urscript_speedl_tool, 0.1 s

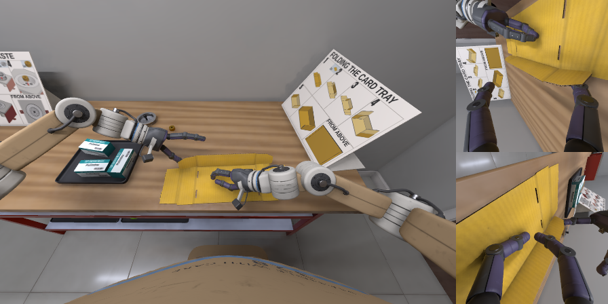R -39 485 262, -75 56 34, -52 -83 23, 6, tips 0 -11 146, 0 11 147. L -127 425 340, 81 58 6, -57 82 -5, 126, tips 0 75 146, 0 -74 147. Base. Head 0 52. Camera 511, 0 78 62, 100 0 0

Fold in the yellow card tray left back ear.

speedl(in_tool([0.000, 0.000, 0.000, 0.00, 0.00, 0.00]), a=5) # right
rq_move(222) # right
set_thumb([0.000, 0.000, 0.000]) # right
set_index([0.000, 0.000, 0.000]) # right
speedl(in_tool([0.110, -0.076, 0.020, 0.00, -0.48, -0.33]), a=5) # left
rq_move(0) # left
set_thumb([0.000, 0.000, 0.000]) # left
set_index([0.000, 0.000, 0.000]) # left
set_base([0.000, 0.000, 0.00])
set_head([0.00, 0.00])
